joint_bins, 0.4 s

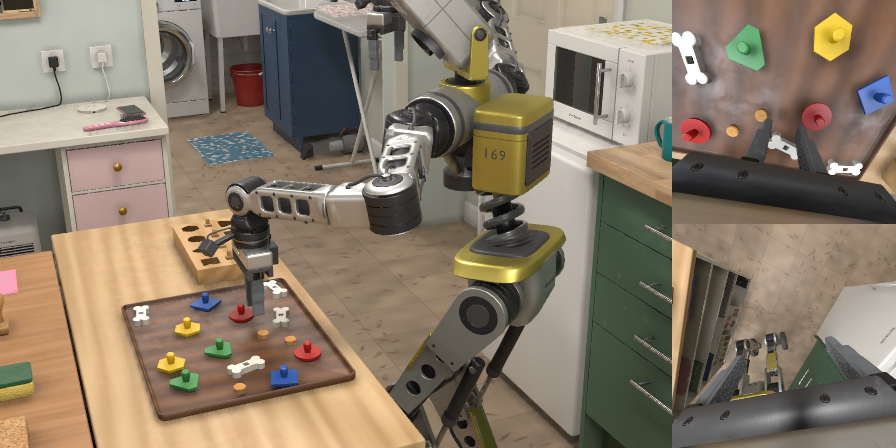R joints 126 57 -90 100 116 -115 49, 378 -278 346, 0 0 -100, 0 -100 0, 110. L joints 98 118 -107 120 -98 84 56, 219 495 55, 0 0 -100, 79 -61 1, 33. Torso joints 367. Base. Camera -745 1698 800, 51 -78 -36, -84 -54 -3

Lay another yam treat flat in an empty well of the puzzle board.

129 128 128 127 128 127 128 255 126 145 130 125 127 127 108 76 127 128 128 128
